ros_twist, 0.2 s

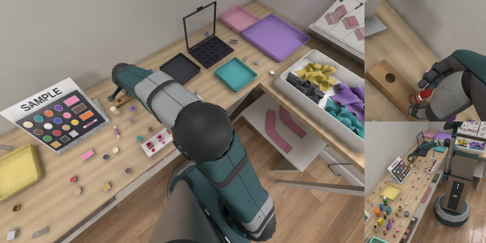R -14 685 53, 0 0 -100, -9 100 0, 30, tips 15 24 124, 21 69 125, 4 70 125. Base. Head 52 69. Camera -25 217 606, 23 28 -93, 78 -62 0

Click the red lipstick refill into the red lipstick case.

twist: {linear: {x: 0.004, y: 0.006, z: -0.005}, angular: {x: 0.00, y: 0.00, z: 0.00}}
gripper: {position: 0.030}
thumb: {thumb_x: 0.000, thumb_y: 0.000, thumb_z: 0.000}
index: {index_x: 0.000, index_y: 0.000, index_z: 0.000}
middle: {middle_x: 0.000, middle_y: 0.000, middle_z: 0.000}
cmd_vel: {linear: {x: 0.000, y: 0.000}, angular: {z: 0.00}}
head: {pan: 0.00, tilt: 0.00}
